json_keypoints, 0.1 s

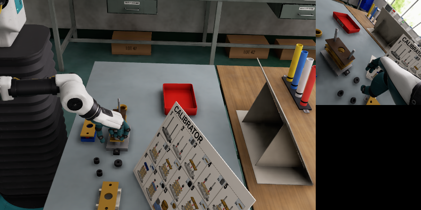R 433 -485 930, 0 1 -100, 97 25 0, 47, tips 15 16 125, 24 78 126, 7 78 126, -10 40 66, -21 39 60. Base. Camera 498 -1347 1683, 8 81 -58, 100 -8 3
{"arm": {"points": [433.6, -485.7, 1050.4, 400.8, -493.3, 930.5, 465.7, -476.8, 930.4], "thumb": [14.6, 16.0, 124.6], "index": [23.5, 77.8, 126.0], "middle": [6.5, 78.0, 125.6], "ring": [-10.3, 40.4, 66.3], "little": [-20.9, 39.2, 59.6]}, "base": [0.0, 0.0, 0.000]}

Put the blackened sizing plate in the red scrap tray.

{"arm": {"points": [447.3, -451.4, 1089.1, 403.5, -457.2, 969.1, 491.3, -444.8, 969.2], "thumb": [14.7, 4.6, 124.4], "index": [23.5, 88.2, 125.8], "middle": [6.5, 88.4, 125.6], "little": [-20.7, 39.2, 59.7]}}
